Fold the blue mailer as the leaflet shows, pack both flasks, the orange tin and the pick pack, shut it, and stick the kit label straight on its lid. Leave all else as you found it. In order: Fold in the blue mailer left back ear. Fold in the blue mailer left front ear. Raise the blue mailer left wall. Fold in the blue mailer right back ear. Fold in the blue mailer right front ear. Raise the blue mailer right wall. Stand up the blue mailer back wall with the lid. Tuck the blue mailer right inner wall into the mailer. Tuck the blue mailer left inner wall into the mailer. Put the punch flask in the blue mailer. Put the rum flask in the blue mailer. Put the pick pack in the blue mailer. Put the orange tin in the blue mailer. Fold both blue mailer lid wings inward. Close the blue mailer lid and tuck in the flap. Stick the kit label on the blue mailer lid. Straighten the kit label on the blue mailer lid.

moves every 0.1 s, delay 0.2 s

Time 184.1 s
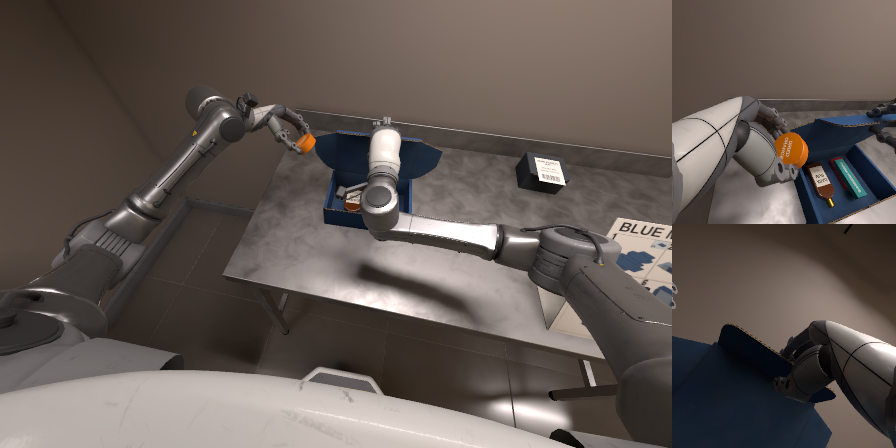C556 R528604389514553584509415552020t516534634i526571635m506571635r489545564e600598299 L477610395567573488484499401049t513481634i526415635m507416635r489453560e393605305

R498482486494500501500i501498500m499496500r500499503 Lt501457485
R500491494t500499500i500498500 Lt501457485
Rm500499500r500499501 Lt501457485
Lt501457485
Ri500501500 Lt501457485
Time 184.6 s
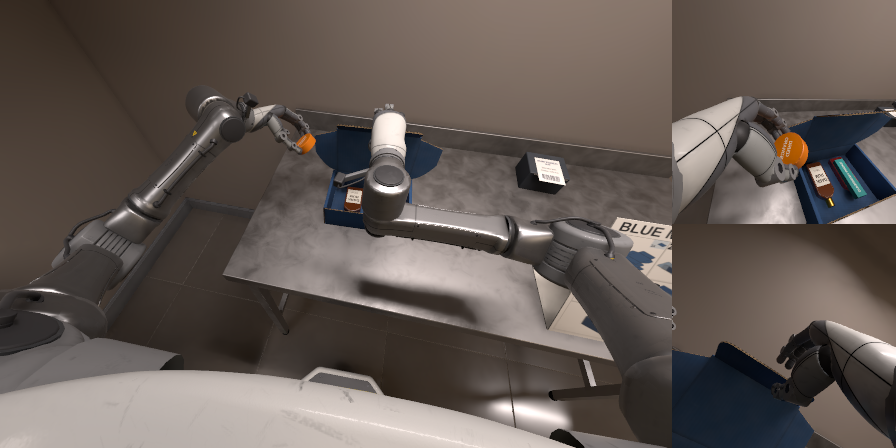C556 R526594382512564576510423563032t515527634i526575635m507575635r489544571e601595301 L477610395567573489484499401049t513481634i526415635m507416635r489453560e394605305

R513498498496499504500t500501500i500501500m500499500 L503498510t501457485
R529496498492497510500t500507499i500497500m500496499r500500499 L505498525500499500500t501457485
R541495499489496514500t500501500i500499500m500499500r500500501e540491479 L507497535t501457485
R544496499489496515500t500499500r500500501e542486477 L508497537500498500500t501457485
R542495499489495515500r500500501 L506498526t501457485
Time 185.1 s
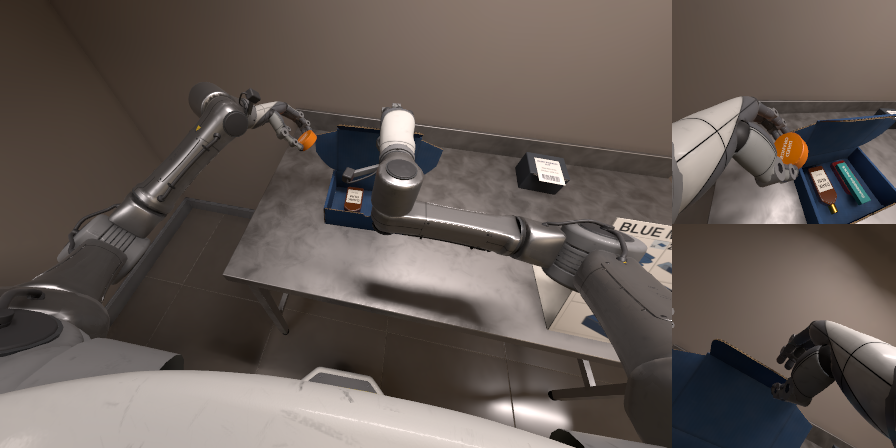C556 R532594382507569572514428568030t515528634i526575635m507574635r489543571e607594298 L478610400567573489484499401049t513481634i526415635m507416635r489453560e397603309

R541495498489495514500 L502499511t501457485
R540495498489495514500 Lt501457485
R540496498488496515500i500499500e535478473 Lt501457485i497524495
R541499501488496515500e532475474 Lt501457485
R541503504489496514500e527476476 L501499499501500500500t501457485
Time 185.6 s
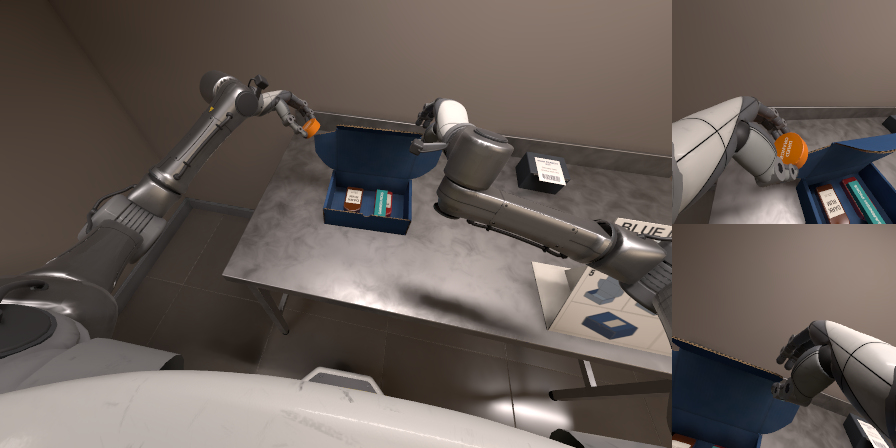C556 R552593381481581556524449582030t515528634i526574635m507574635r489543572e627587284 L479609411567573489486499401049t513481634i526415635m507416635r489453560e402600315

R539509509489495514500 Lt500457485
R535514513489495515500 Lt500457485
R529520516489496515500 Lt500457485
R524524519488496514500 L499499499t500457485
R520527521488495514500 Lt500457485
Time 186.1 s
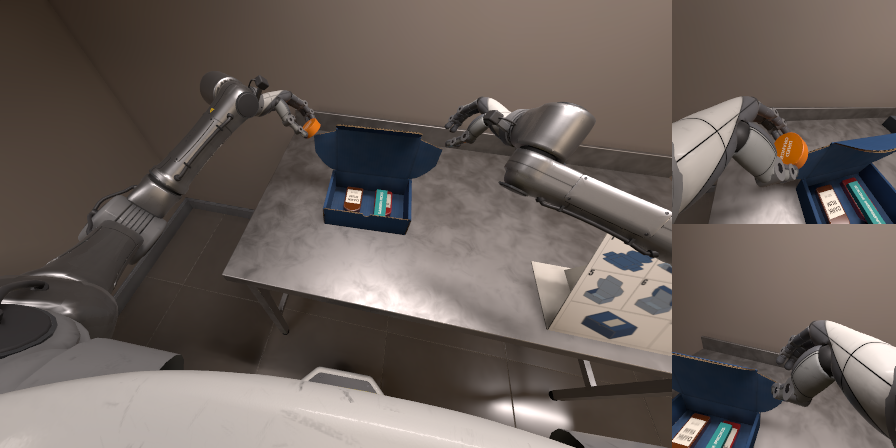C556 R571597384455582535527475593030t515528634i526573635m507574635r489543572e640575272 L479609411567573490486500401049t513481634i527415635m507416635r489453560e402600316

R519528521489496514500 Lt500457485
R514520515493498509500 Lt500457485
R506508506497499503500 Lt500457485
R500501500499500500500 Lt500457485
Lt500457485
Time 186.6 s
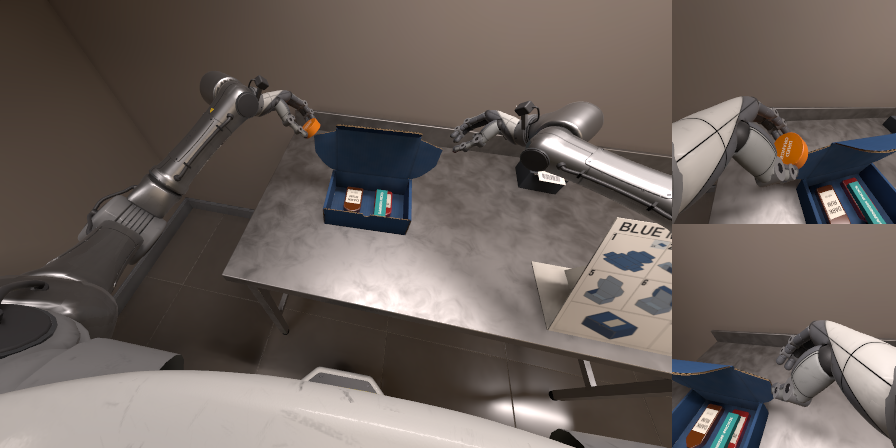C556 R580609393434573516523500597030t515528634i526573635m507574635r489543572e640567276 L479609411567573490486500401049t513481634i527415635m507416635r489453560e402600315

Lt500457485
Lt500457485
Lt500457485
R498500500 L499500500t500457485
Lt500457485
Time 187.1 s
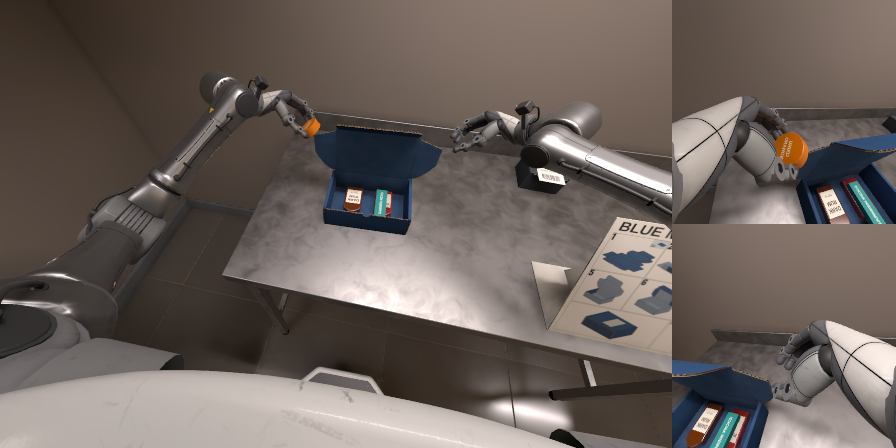C556 R581610394433573515523501597030t515528634i526573635m507574635r489543572e640567277 L479609411567573490486500401049t513481634i527415635m507416635r489453560e402600315

Lt500457485
R499499498 Lt500457485
Lt500457485
L498499495t500457485
L494499480501501502500t500457485
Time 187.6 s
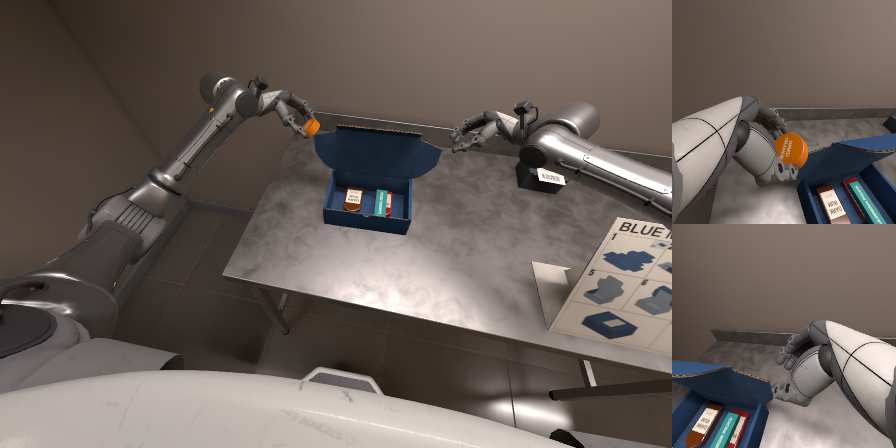C556 R580610394433573515523501597030t515528634i526573635m507574635r489543572e640568277 L479610412567573490486500401049t513481634i527415635m507416635r489453560e402600315

L490500465502504505500t500457485
L492502459504507510500t500457485
L500505462505510513500t500457485
L512511469506511515500t500457485
L523517475506511515500t500457485
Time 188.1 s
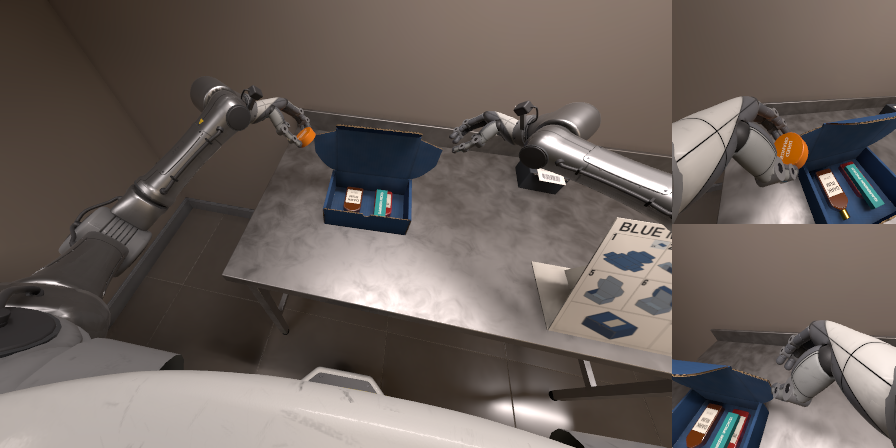C556 R580610394433573515523500597030t515528634i526573635m507574635r489543572e640568277 L476610400561578490481502402049t513481634i527415635m507416635r489453560e395602309

L529519481506511515500t500457485
L532519484506511515500t500457485
L533518485506511515500t500457485
L532519485506511515500t500457485
L532519486506511515500t500457485
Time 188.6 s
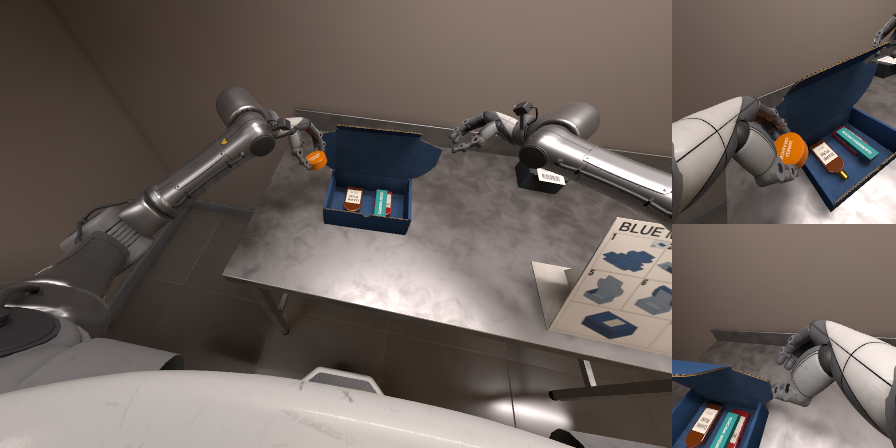C556 R580610394433573515523501597030t515528634i526573635m507574635r489543572e639568277 L486619388536593490462505408049t513481634i527415635m507416635r489453560e397602311

L532520488507511515500t500457485
L532521492507511514500t499457485
R499499499 L532523496506510513500t499457485
L531526502504506508500t499457485
L527530507502502503500t499457485
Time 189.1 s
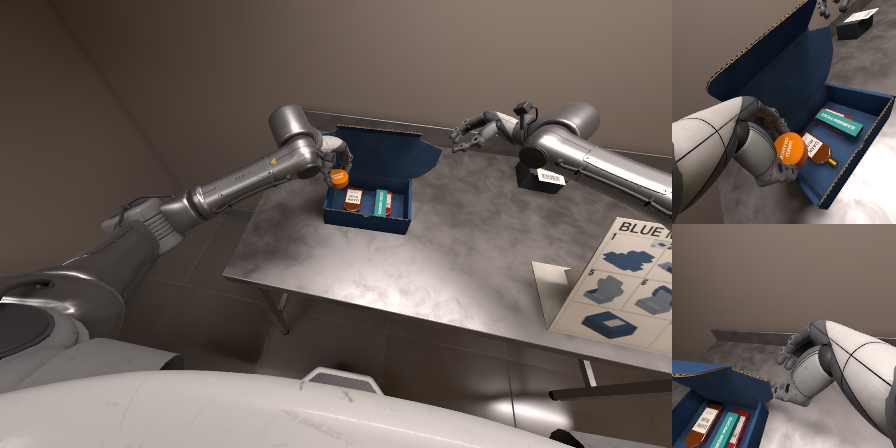C556 R580610394434573515523501597030t515528634i526573635m507574635r489543572e639568277 L502631383507600497443502418049t513481634i527415635m507416635r489453560e410603318

L518535506t499457485
L509538503500500500500t499457485
L502533500t499457485
L499523500t499457485
L498511499t499457485
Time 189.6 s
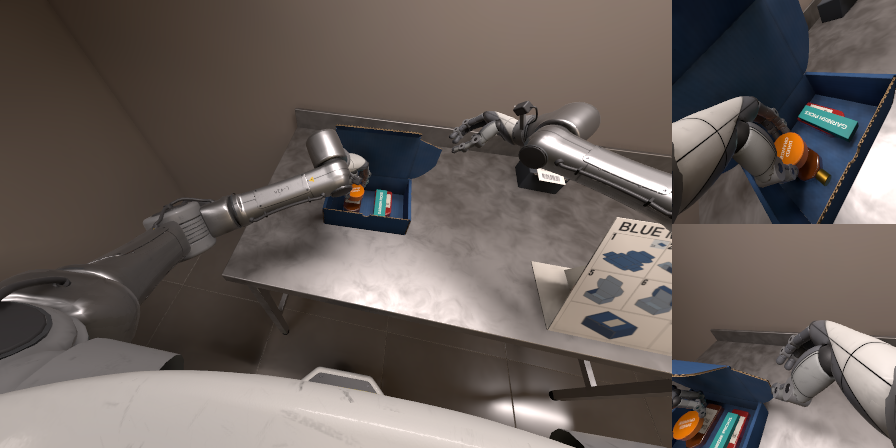C556 R580610394433573515523501597030t515528634i526573635m507574635r489543572e639568277 L514648385499600500439499421049t513481634i527415635m507416635r489453560e424608319

Lt499457485
Lt499457485
Lt499457485
Lt499457485
Lt499457485
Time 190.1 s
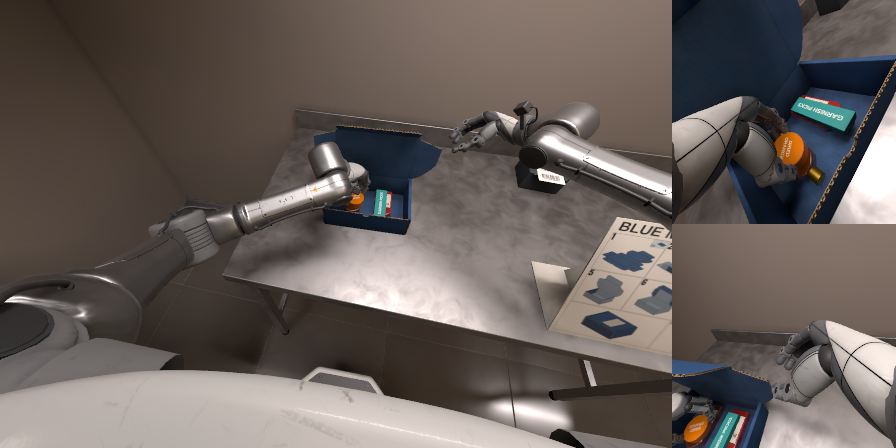C556 R580610394433573515523501597030t515528634i526573635m507574635r489543572e639568277 L514654385499600500439500421049t513481634i527415635m507416635r489453560e425610317

Lt499457485
L498499499t499457485
Lt499457485
Lt499457485
Lt499457485
Lt500459486i497523495m500521494
Lt498479496i498511499m500510498
Lt500501500i499500500m499500500
Li500499500m499500500
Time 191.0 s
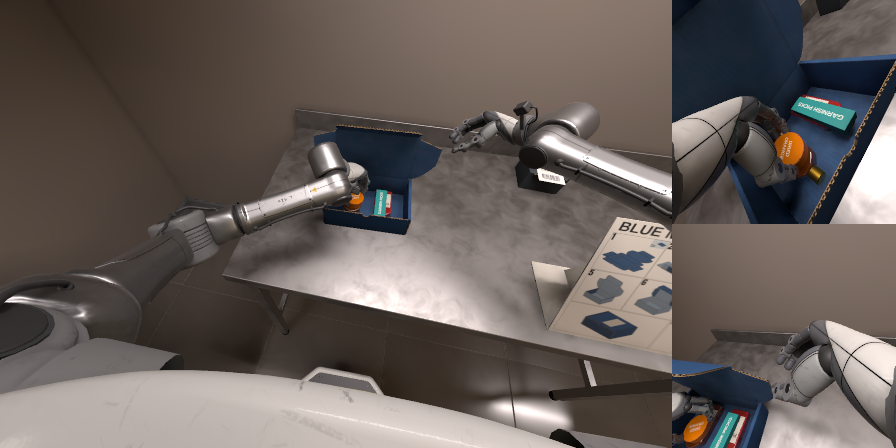C556 R580610394433573515523501597030t515528634i526573635m507574635r489543572e639568277 L514654385499600500439500421049t513481634i527415635m508416635r489453560e424610317

Lm500499500
Lt500499500i500499500
Lt500500499i500499500m501499500
Lt499504500i500495500m500495500r500501501
Lt499509500i499491500m500490500r500502505
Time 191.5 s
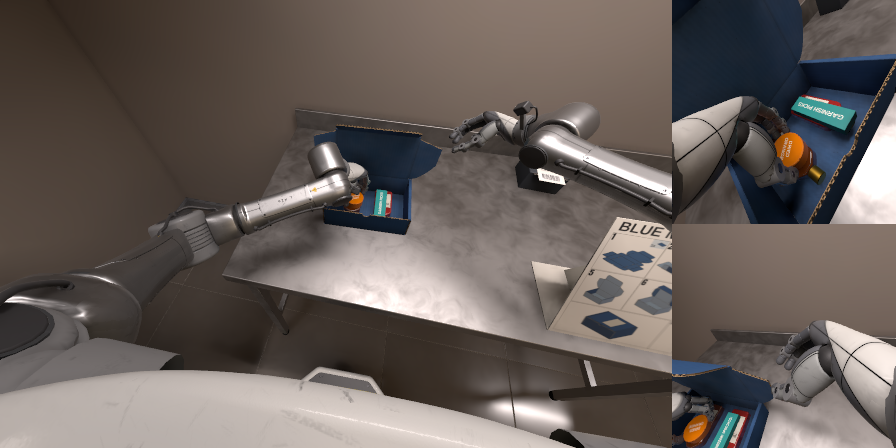C556 R580610394433573515523501597030t515528634i526573635m507574635r489543572e639568277 L514654385499600500439499421054t513484634i527413635m507414636r489453560e424610317

Lt498510500i499490500m500489500r500501506
Lt499506500i499494500m500494500r500501506
Lt500502500i500499500m500499500r500501506
Lt500499500m499500500r500502505
L499485499t501495500i500504500m500504500
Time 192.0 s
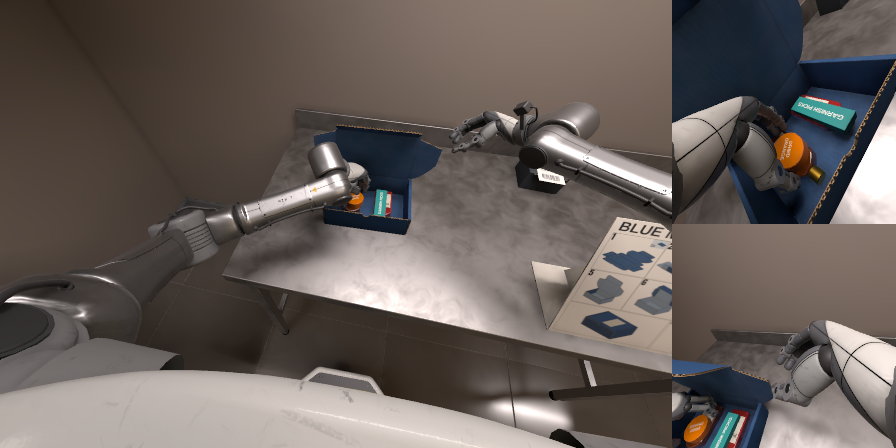C556 R580610394433573515523501597030t515528634i526573635m507574635r489543572e639568277 L514654385499600500439500421074t511493634i526403635m507403636r489455567e424610317

L498463499t501492500i500507500m500507500
L491449496t502489500i500509500m500510500
L481450490500500499500t502489500i500510500m500510500
L471458490498497495500t502490500i500511500m500511500e471486501
L467469493496493490500t501491500i500511500m500511499
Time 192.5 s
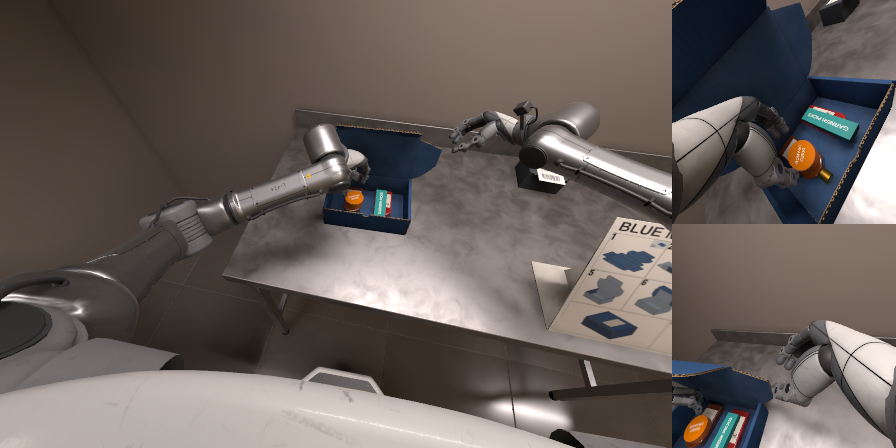C556 R580610394433573515523501597030t515528634i526573635m507574635r489543572e639568277 L511640384500600501439500421056t513484634i526411635m507412636r489457571e422606319

L465476499494490486500t500502500i500501500m500501499
L465479504494489485500t500490498i499506499m500506498r500499499
L465479508494489485500t500501500i500502500m500502500r500500501
L465479509494489485500t500497500i500505500m500504501r500500501
L466479509495489485500t500499500i500501500m500500501r500500501
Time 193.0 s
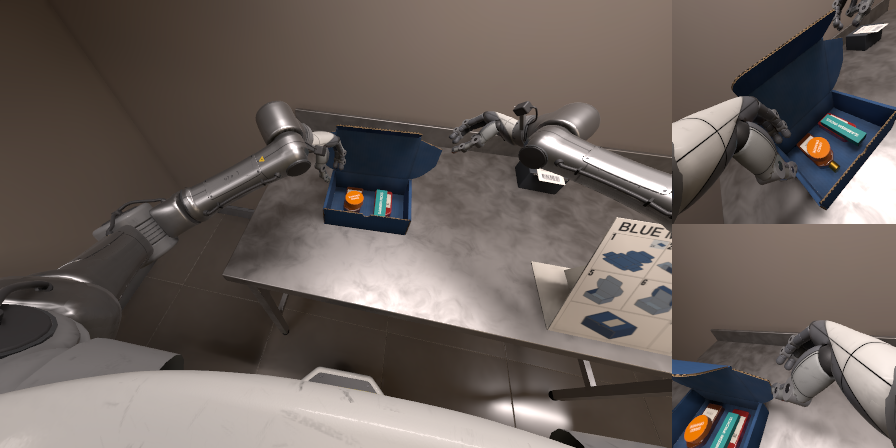C556 R580610394433573515523501597030t515528634i526573635m507574635r489543572e639568277 L496625384521598495452506413035t515474633i526422635m507423634r489457570e406604315

L466480509495489485500t502480495i499509498m500508497r500499498
L467481511495489485500t500501500i500501500m500502500r500499500
L468481515495489485500t499499500i500501500m500502500
L476485521495489485500t498509503i500497501m500497502r500501501
L487490528495489485500
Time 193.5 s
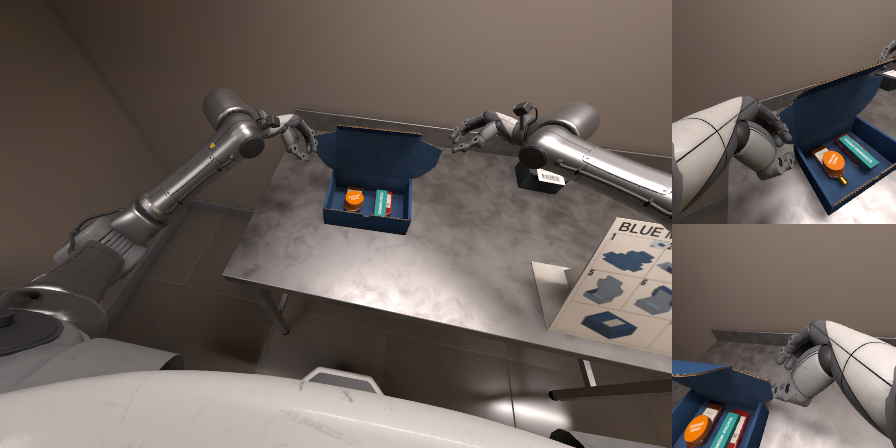C556 R580610394433573515523500597030t515528634i526573635m507574635r489543572e640568277 L480614389548587493472508404021t516466632i525428635m507428634r489456571e394604306

L498494536496491487500
L507497541497493490500t500501500
L509499532498495494500
L506499515
hold
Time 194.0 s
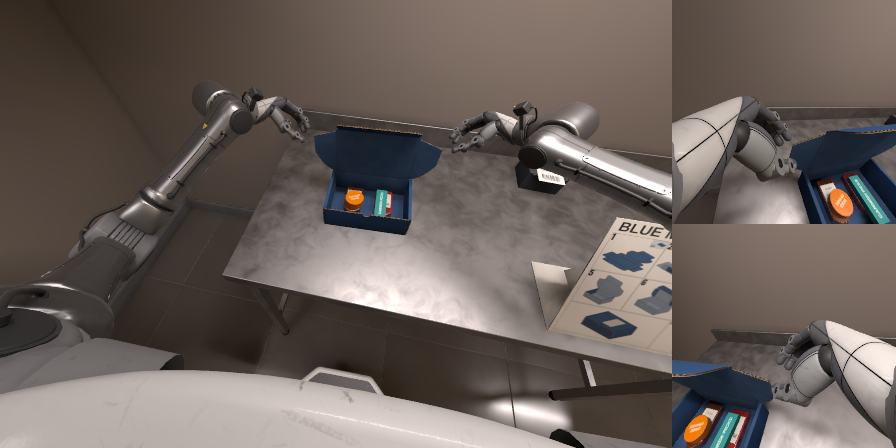C556 R580610394434573515523501597030t515528634i526573635m507574635r489543572e640568277 L477610407568573495489504401029t515472634i525427635m507426635r489457571e398605309

hold
hold
hold
hold
L501500499
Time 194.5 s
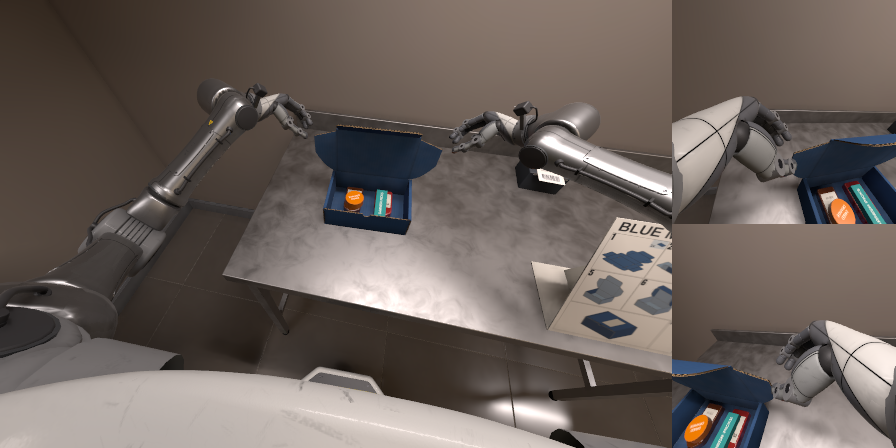C556 R580610394434573515523500597030t515528634i526573635m507574635r489543572e640568277 L478610409568573496490504401029t515472634i525427635m507426635r489457571e401604311

hold
hold
hold
R498500499i500501500m500499500 L501501499m500501500
R492507500501500500500t500503500i500497500m500496500 L507508499t501496500i500503500m500504500
R484515500502500500500t501504500i500496500m500495500 L514515499500501500500t501495500i500504500m500505500
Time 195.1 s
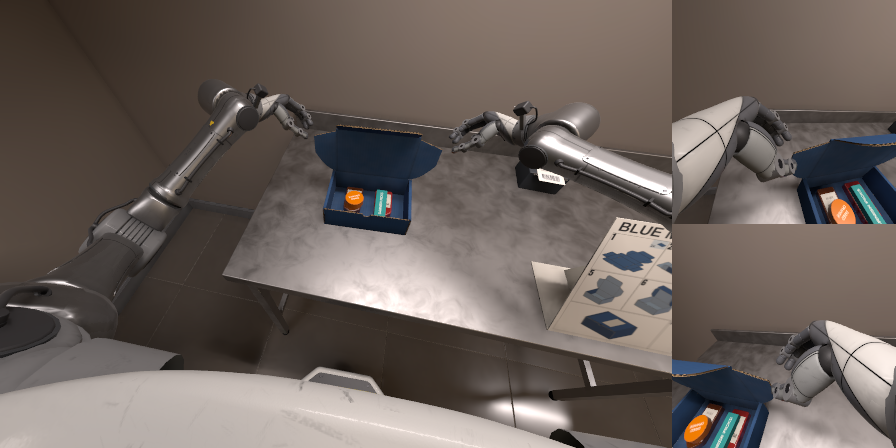C556 R580610394433573515523500597030t515528634i526573635m507574635r489543572e640568277 L478610409568573496490504401029t515472634i525427635m507426635r489457571e401605311

R481520500502501500500m500495500 L519519498i500504500m500505500
R480520500502501500500t501503500i500496500 L519519498t500499500i501500500m500501500
R480520500502501500500t500499500i500501500m500499500 L519519498500501500500t501490497i500505499m500505498r500499499
R481518500502501499500t501509498i499496499m500495498r500500498 L517517498t500499500i500501500m500501500r500499500
R488511500t500499500i500499500m500499500r500500499 L511510498t500496499i499502499m500503499
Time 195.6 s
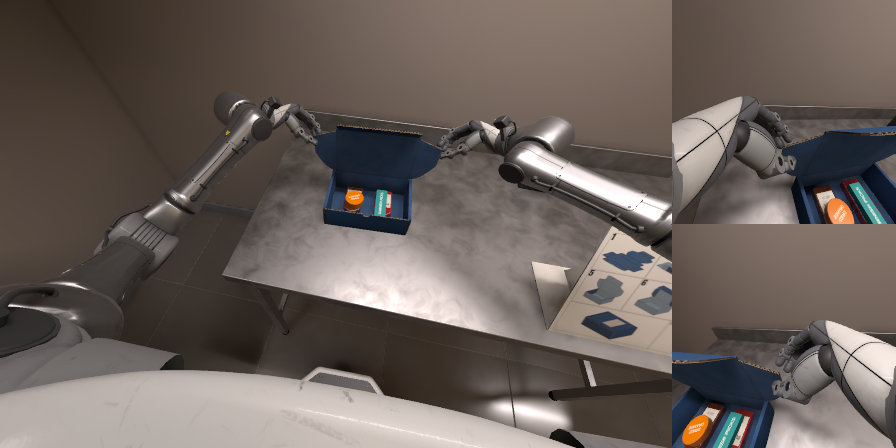C556 R573618394434573517523498597021t515532634i526569635m507568635r489543572e636577278 L485618409568573495489504401020t516468634i525430635m507432636r489457571e406608311

Rt499500500i500500501m500499500 Lt501488496i499506498m499507497r500500498
R499499498t500511497i500495499m499495498r500500499 L500499499t500501500i500499500m500501500r500501500
Rt500499501i500499500m500499500r500500501 Lt500495499i500503500m500503500r500500499
Rt500500501i500497500m500497501 Lt501486495i499507498m500507498r500500497
Rt499498502i500498501m500498502 Lt503468485i498517494m499515492
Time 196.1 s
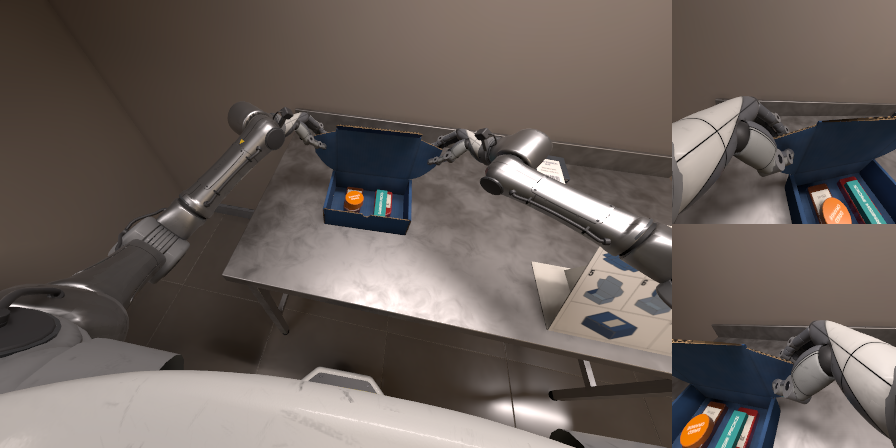C556 R568623395435573519524496597015t516535633i525567635m507565635r489543571e632583279 L490623409568573495489504401004t518457631i525436634m506438633r489456570e410610311

Rt500502501i500496501m500496501 Lt498509503i501496502m500497502r500500502
Rt501504500i500495500m500500499 Lt499501501i500498501m500502500r500500503
Rt501505500i500494499m500501499 Lt501485494i499506498m500509496r500499500
Rt501505500i500493500 Lt504466482i497518492m499519490r500500497
Rt501504500i500499500 Lt504467482r500500497
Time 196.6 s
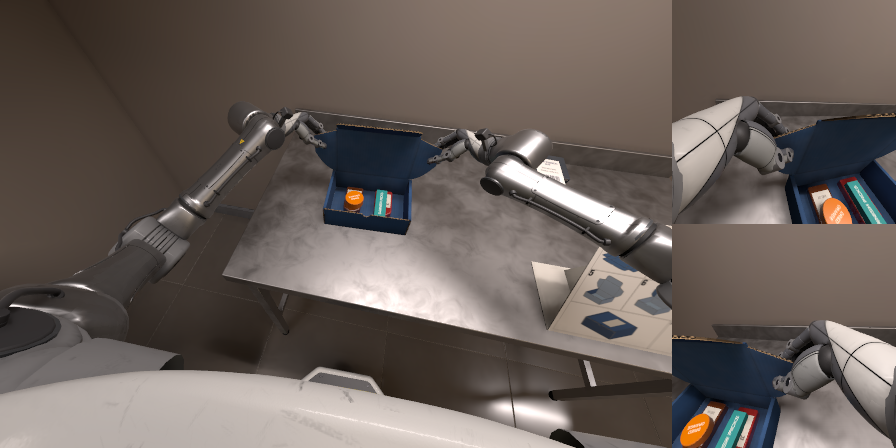C556 R568623395434573519524496597008t516538634i525562636m507561636r489543572e632584279 L490622409568573495489504401004t517458632i525437635m507438634r489456570e410610311

Rt501504500 Lt503469482m499518490r500500497
R499499499t501506498i499493498m500497499 Lt503469482r500500497
Rt502521491i497484495m499490496r500500497 Lt503469482m501517491r500500497
Rt504534482i494476490m499484492 Lt503469483i498515494r500499497
R499499498501501500500t505538478i493475488m499484491r500500497 L499499498500499500500t503469483r500499497
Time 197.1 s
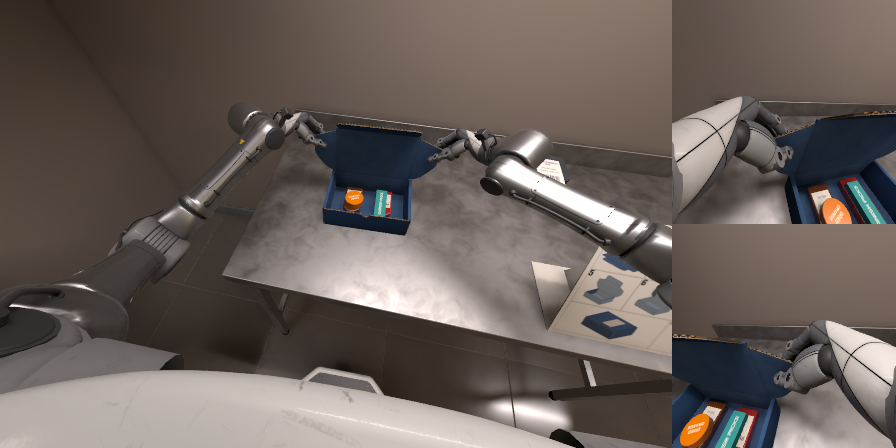C556 R568623395434573519524496597001t517544634i526560636m507562635r489543572e632584279 L490623409568573495488504401000t518454631i524440633m506441633r489456566e410610311

R497500495503507500500t505539478i492475488m499484491r500500497 L499500495502493500500t503469482r500499497
R496500493504514499500t505538478r500500497e489534488 L500500492504485500500t503469482r500499498
R496499491505517499500t505538478r500500497e483541486 L500500490505481499500t503469482m499518490
R496499492505518499500t505538478r500501497e478542488 L501500490505481499500t503469482r500499499
R495500492503518501500t505538478r500501497e476537492 L502500491502482499500t503469482
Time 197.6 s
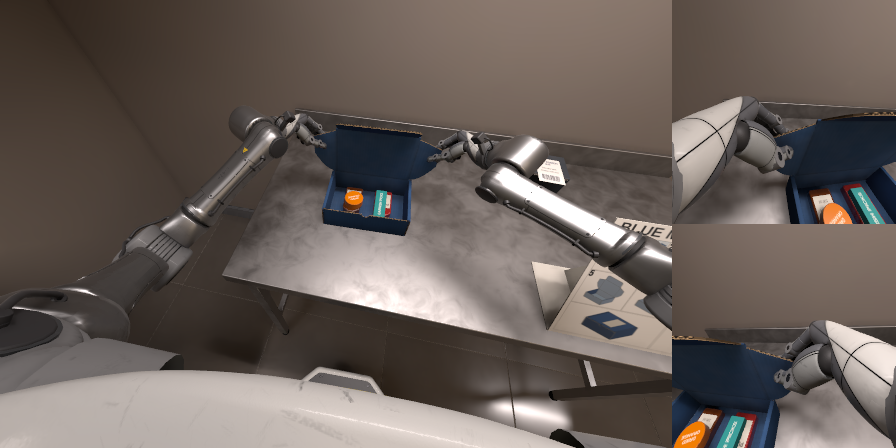C556 R568623394437573528534493594000t518545634i527557636m510559634r489543567e631591276 L490623408568573504499507400000t518454631i526441634m506441634r489455561e412615307

R493500492501519502500t505538478r500501497e476531497 L503500491499482498500t503469482
R493499493499518502500t505538478r500501497e475525501 L504500491498482498500t503469483m498519489
R492499493499518502500t505538478m495483490e474522504 L505500490498482498500t503470483
R491499493499518502500t506538478r500501499 L506500490497482498500t503470483
R490499493498518503500t506537478m496482489r500502499 L506500490497482498500t503470483
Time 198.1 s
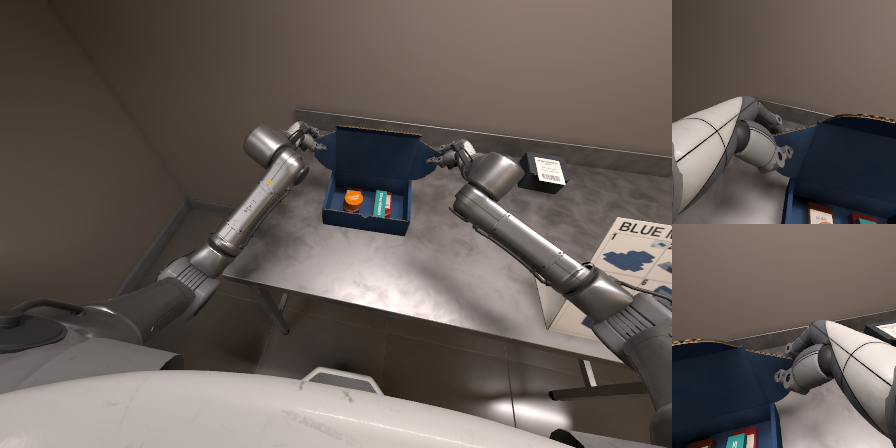C556 R567623391450571548562491578000t518546633i527557636m510560634r489545562e620608271 L490623405564572528531509405000t518453631i526441634m507440634r489454560e425627297

R490499494498516503500t506537478 L506500491497484498500t503470483e523504498
R490499495498514504500t506537478 L507500492497486497500t503470483i496515493e511499504
R490500496498513504500t506538478m501482490 L507500493496487497500t503470483e506496507
R490500496498513505500t506538478 L508500493496487496500t503470483e506495509
R490500496498513505500t506538478m501483491 L508500493496487496500t503470483e506495509
